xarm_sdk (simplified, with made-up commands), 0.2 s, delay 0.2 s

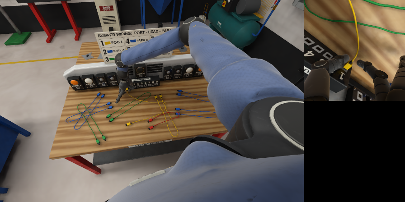R 867 -243 898, 22 -6 -97, -29 95 -13, 76, tips 0 -26 176, 15 126 155, -15 18 178. Base. Head -30 53. Camera 124 -44 1750, 52 -31 -80, -51 -86 0
arm.set_servo_cartesian([866.6, -242.9, 898.3, -172.6, 10.9, -161.7])
arm.set_gripper_position(422)
arm.move_thumb(0.0, -26.1, 176.2)
arm.move_index(15.2, 126.0, 155.5)
arm.move_middle(-15.2, 18.0, 178.4)
base.move(0.0, 0.0, 0.0)
head.move(-30.5, 52.6)

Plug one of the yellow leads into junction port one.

arm.set_servo_cartesian([864.6, -242.8, 896.5, -171.9, 10.1, -160.6])
arm.move_thumb(0.0, -26.1, 175.8)
arm.move_index(15.2, 126.3, 155.3)
arm.move_middle(-15.2, 17.7, 178.4)
